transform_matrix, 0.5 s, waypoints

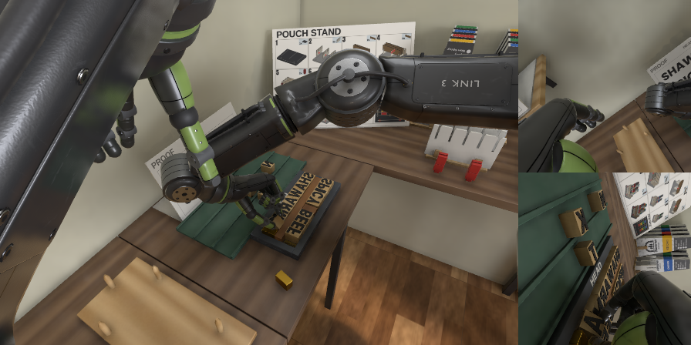R 457 -98 43, -61 -6 -79, 3 -100 5, 8, tips 15 30 124, 15 63 124, 6 43 70, -10 40 62, -21 39 56. L 448 118 352, 0 0 -100, -100 0 0, 96, tips 15 12 123, 21 -106 124, 4 -106 125, -13 -107 122, -28 -104 102. Base. Camera 240 256 514, 44 -63 -64, -85 -52 -7
right matrix: 0.788 0.034 -0.614 0.457 -0.002 -0.998 -0.058 -0.098 -0.615 0.048 -0.787 0.043; gripper: 0.008; thumb: 0.015 0.030 0.124; index: 0.015 0.063 0.124; middle: 0.006 0.043 0.070; ring: -0.010 0.040 0.062; little: -0.021 0.039 0.056
left matrix: 0.000 -1.000 -0.002 0.448 -1.000 0.000 0.000 0.118 0.000 0.002 -1.000 0.352; gripper: 0.096; thumb: 0.015 0.012 0.123; index: 0.021 -0.106 0.124; middle: 0.004 -0.106 0.125; ring: -0.013 -0.107 0.122; little: -0.028 -0.104 0.102
base: 0.000 0.000 0.000

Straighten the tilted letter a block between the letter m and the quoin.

right matrix: 0.846 0.021 -0.533 0.458 -0.002 -0.999 -0.043 -0.098 -0.533 0.038 -0.845 0.047; gripper: 0.000; thumb: 0.016 0.044 0.119; index: 0.017 0.049 0.120; middle: 0.007 0.044 0.064; ring: -0.009 0.041 0.057; little: -0.021 0.040 0.052
